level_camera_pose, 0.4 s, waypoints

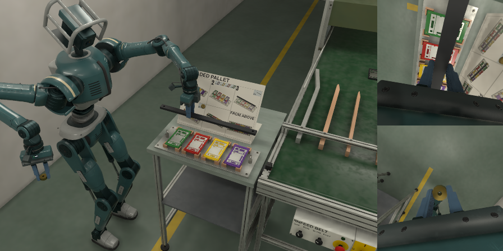R -595 980 966, 6 98 -19, -95 -1 -32, 27. L -5 919 1304, 0 100 0, 44 0 90, 25. Base. Camera 1121, -1 60 80, 100 1 0
R351745492506598481405499468027 L499730576500600500544500590025 B500500500

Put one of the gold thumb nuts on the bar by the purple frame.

R351745492506598481405499468000 L499757576500600499545501589000
